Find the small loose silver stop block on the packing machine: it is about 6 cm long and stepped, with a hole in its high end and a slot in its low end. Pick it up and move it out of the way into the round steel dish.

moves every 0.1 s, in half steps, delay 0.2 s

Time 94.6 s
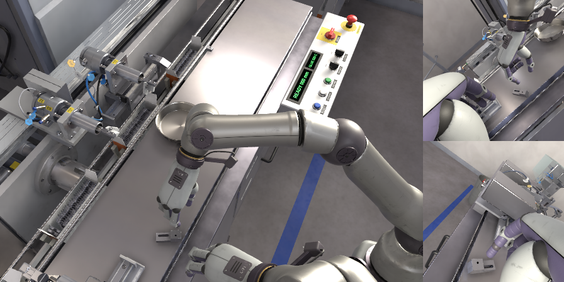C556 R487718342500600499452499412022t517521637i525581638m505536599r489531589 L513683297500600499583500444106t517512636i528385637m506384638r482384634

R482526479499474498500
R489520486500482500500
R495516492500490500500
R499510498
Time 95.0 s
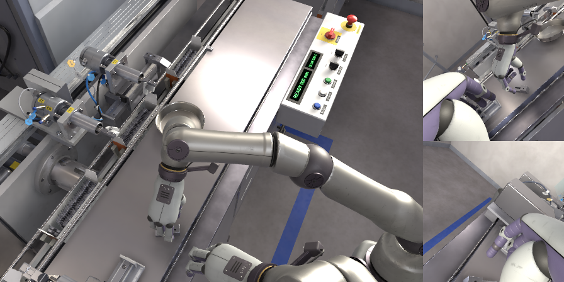C556 R482724337500600498471498404022t517521637i525581638m506536599r489531589 L513683297500600499583500444106t517512636i528385637m506384638r482384634

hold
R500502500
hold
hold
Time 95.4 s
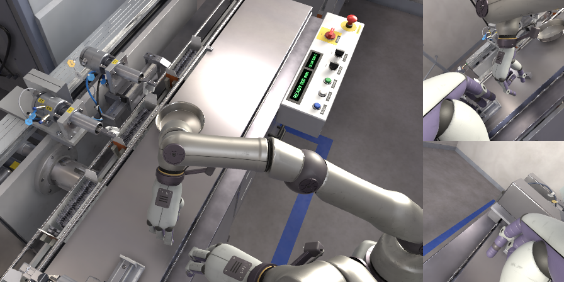C556 R482725337500600498472498404022t517521637i525581638m505536599r489531589 L513683297500600499583500444106t517512636i528385637m506384638r482384634

R500498507499498503500
R498496520502498506500
R496496538501496513500
R495496555500492522500
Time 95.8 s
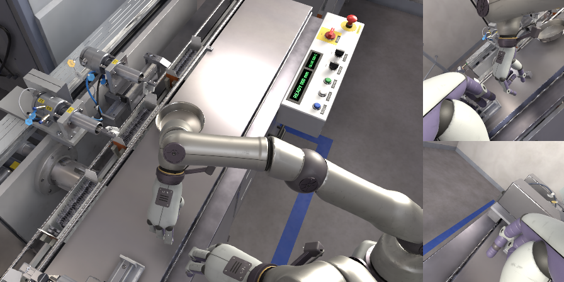C556 R482725340497600498473498404022t517521637i525581638m506536599r489531589 L513683297500600499583500444106t517512636i528385637m506384638r482384634

R494500568500490526500
R493510566502490525500
R493522552502492518500
R494532535
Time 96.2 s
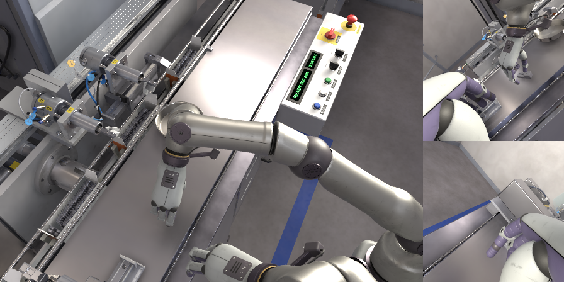C556 R479726354479598498481494402022t517521637i525581638m506536599r489531589 L513683297500600499583500444106t517512636i528385637m505384638r482384634

R496536519
R496530509
R498522501
R500516500
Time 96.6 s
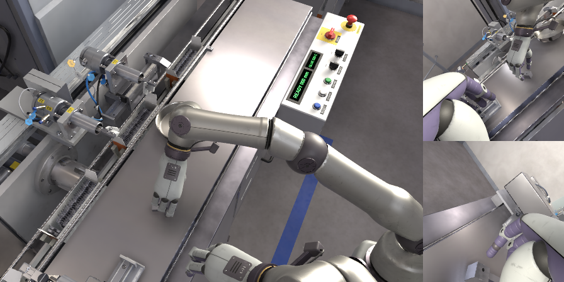C556 R478732357478597498482494402022t517521637i525581638m506536599r489531589 L513683297500600499583500444106t517512636i528385637m506384638r482384634

hold
hold
Ri500499500
Rt500505500i500495500
hold
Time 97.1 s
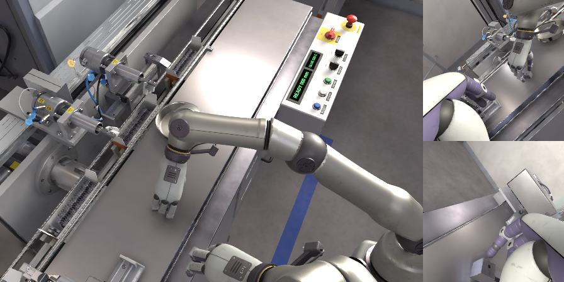C556 R478734357478597498482494402021t517521636i525580638m506536599r489531589 L513683297500600499583500444106t517512636i528385637m506384638r482384634

Ri500495500
Rt500503500i500495500
Rt500503500i500495500
Rt500503500i500495500
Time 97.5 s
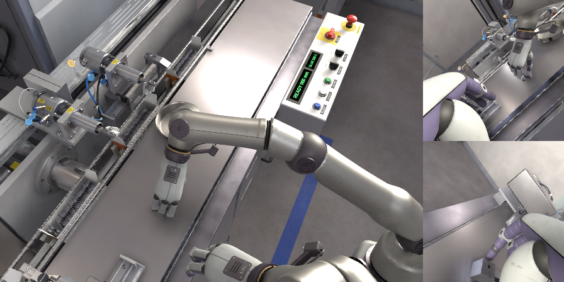C556 R478734357478597498482494402012t517526637i524573638m506536599r489531589 L513683297500600499583500444106t517512636i528385637m505384638r482384634

Rt500504500i500495500
Ri500495500
Rt500504500i500495500
Rt499504500i499495500
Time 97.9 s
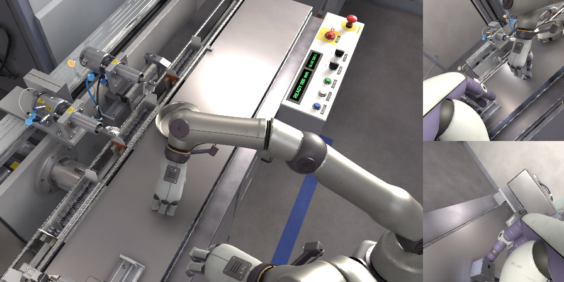C556 R478734357478597498482494402005t517530637i524567638m505536599r489531589 L513683297500600499583500444106t517512636i528385637m506384638r482384634

Rt499500500i500499500
Rt500505499i499493498m500500498r500499498
Rt501511497i499488495m500498495r500498495
Rt502516495i499484493m500498495
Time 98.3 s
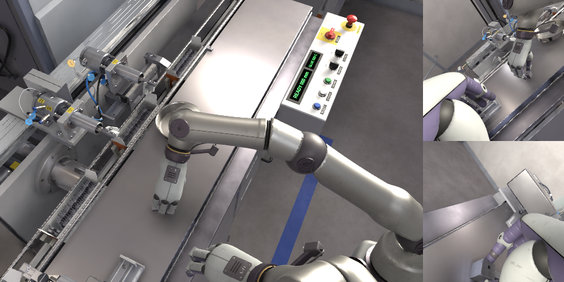C556 R478734357478597498482494402004t516531637i524565639m506536598r489531588 L513683297500600499583500444106t517512636i528385637m506384638r482384634

Ri499486494m500498495r500499495
Rt503516496i499485494m500498495r500499495
Rm500498495r500499495
Rm500498495r500499495
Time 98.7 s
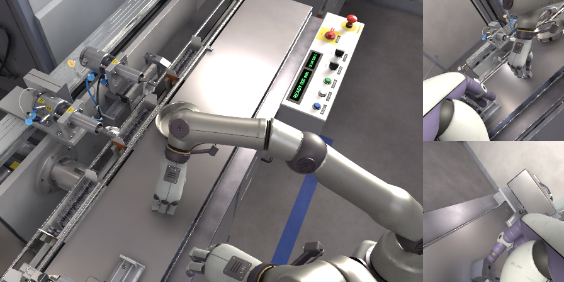C556 R478734357478598498482494402000t515532636i524564638m506533591r489529581 L513683297500600499583500444106t517512636i528385637m505384638r482384634

Rm500499495r500499495
R498494501m500499495r500499495
R499482503m500499495r500500495
R502468515500502500500t504516496m500499495r500500496
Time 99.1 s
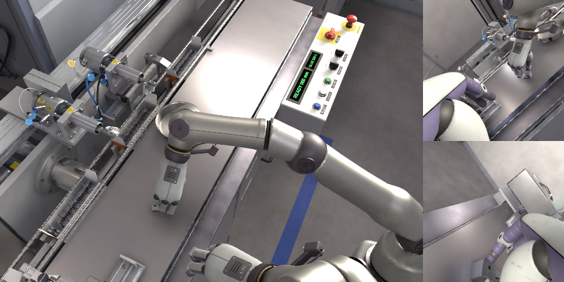C556 R478733357478598498482494402000t515532636i524564638m505532584r489527574 L513683297500600499583500444106t517512636i528385637m505384638r482384634

R508454531500504500500
R511448555500514500500m500501497r500500498
R514446574500526500500
R514454586500534500500
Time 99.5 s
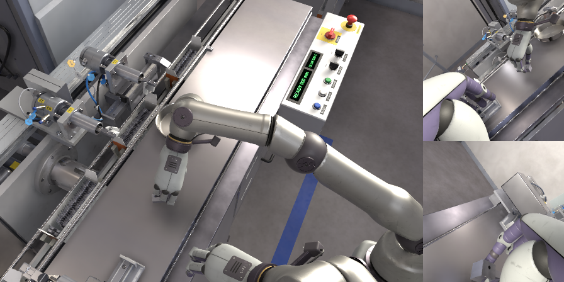C556 R480723366478597500474494404000t516532637i524564638m505531579r489527571 L513683297500600499583500444106t517512636i528385637m506384638r482384634

R512466585500536500500
R510474586500538500500
R509480585501538502500
R511484583501536502500
